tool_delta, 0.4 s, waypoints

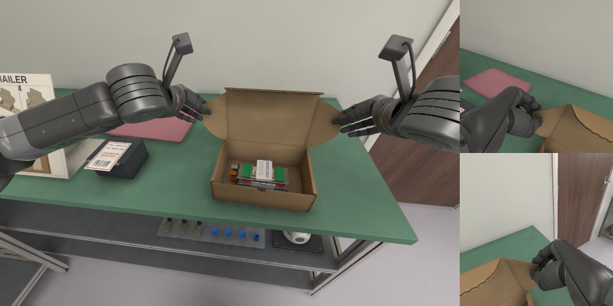R 250 255 374, -43 71 56, 79 -1 61, 0, tips 16 41 123, 22 52 125, 4 55 125, -13 50 120, -27 51 109. L -68 255 433, 61 71 36, 51 0 -86, 0, tips 16 -41 123, 24 -52 125, 4 -55 124, -12 -52 121, -27 -52 109. Base. Head 9 34. Camera 446, -2 69 73, 100 3 0

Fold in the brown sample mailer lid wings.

R512460509491500509500t503528485i497481490m501490495r501498500l500501500 L512540509509500490500t504471485i495518491m501508497r500503499l500500500 B500501500
